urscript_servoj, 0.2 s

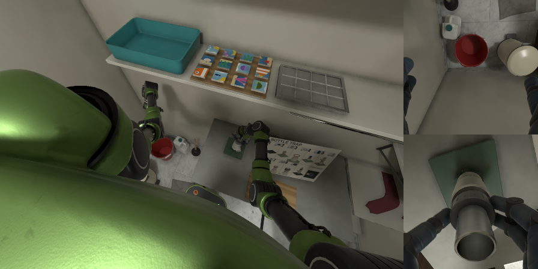R joints -15 18 70 37 -75 106, 565 -29 161, -1 -2 -100, -12 -99 2, 40, tips 0 -28 145, 12 29 146, -12 29 147. L joints 41 32 54 -28 -115 -46, 442 593 199, 0 0 -100, -100 0 0, 126, tips 0 75 145, 12 -74 147, -12 -74 147. Torso joints 843. Base. Camera 92 31 1029, 40 20 -89, 45 -89 0
servoj([-0.2587, 0.3115, 1.2153, 0.6471, -1.3029, 1.8472]) # right
rq_move(173) # right
set_thumb([0.000, -0.028, 0.145]) # right
set_index([0.012, 0.029, 0.146]) # right
set_middle([-0.012, 0.029, 0.147]) # right
servoj([0.7119, 0.5539, 0.9441, -0.4829, -2.0150, -0.8060]) # left
rq_move(0) # left
set_thumb([0.000, 0.075, 0.145]) # left
set_index([0.012, -0.074, 0.147]) # left
set_middle([-0.012, -0.074, 0.147]) # left
set_torso([0.843])
set_base([0.000, 0.000, 0.0000])

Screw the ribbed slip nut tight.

servoj([-0.2612, 0.2999, 1.2326, 0.6315, -1.2658, 1.9123]) # right
rq_move(203) # right
set_thumb([0.000, -0.004, 0.136]) # right
set_index([0.012, 0.006, 0.139]) # right
set_middle([-0.012, 0.007, 0.140]) # right
set_base([0.000, 0.000, 0.0001])
